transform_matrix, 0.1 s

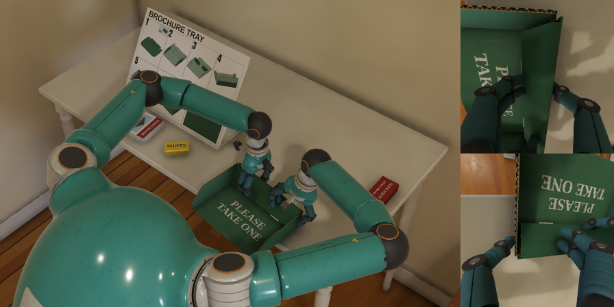R 497 -92 55, 0 28 -96, -4 96 28, 69, tips 0 -44 146, 12 44 147, -12 40 147. L 521 38 36, 0 0 -100, 99 -14 0, 34, tips 0 25 146, 12 -26 147, -12 -26 148. Base. Camera -446 -685 1369, 54 46 -70, 64 -77 0
right matrix: -0.999 -0.042 0.004 0.497 -0.039 0.958 0.283 -0.092 -0.016 0.283 -0.959 0.055; gripper: 0.069; thumb: 0.000 -0.044 0.146; index: 0.012 0.044 0.147; middle: -0.012 0.040 0.147
left matrix: 0.141 0.990 0.000 0.521 0.990 -0.141 0.002 0.038 0.002 0.000 -1.000 0.036; gripper: 0.034; thumb: 0.000 0.025 0.146; index: 0.012 -0.026 0.147; middle: -0.012 -0.026 0.148
base: 0.000 0.000 0.000

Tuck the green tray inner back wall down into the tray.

right matrix: -0.999 -0.042 0.005 0.497 -0.039 0.959 0.282 -0.091 -0.016 0.281 -0.959 0.055; thumb: 0.000 -0.043 0.146; middle: -0.012 0.043 0.147
left matrix: 0.138 0.990 0.003 0.521 0.990 -0.138 0.001 0.039 0.002 0.003 -1.000 0.034; gripper: 0.033; index: 0.012 -0.025 0.147; middle: -0.012 -0.025 0.148
